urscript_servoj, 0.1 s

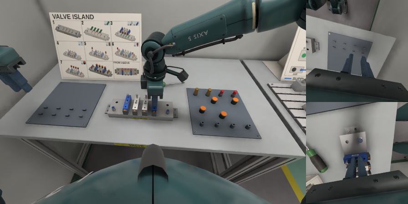R joints 116 8 -123 94 -63 62 161, 438 -6 63, 0 0 -100, -100 -1 0, 7. L joints 104 76 -91 102 -84 102 -158, 415 410 155, 0 0 -100, 7 100 0, 24. Torso joints 358. Base. Head 0 48. Camera 108 0 428, 67 0 -74, 0 -100 0
servoj([2.0183, 0.1439, -2.1416, 1.6329, -1.1030, 1.0897, 2.8041]) # right
rq_move(238) # right
servoj([1.8181, 1.3215, -1.5884, 1.7751, -1.4627, 1.7720, -2.7496]) # left
rq_move(199) # left
set_torso([0.358])
set_base([0.000, 0.000, 0.0000])
set_head([-0.0002, 0.8384])

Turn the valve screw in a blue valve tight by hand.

servoj([2.0197, 0.1440, -2.1433, 1.6333, -1.1005, 1.0876, 2.8201]) # right
rq_move(255) # right
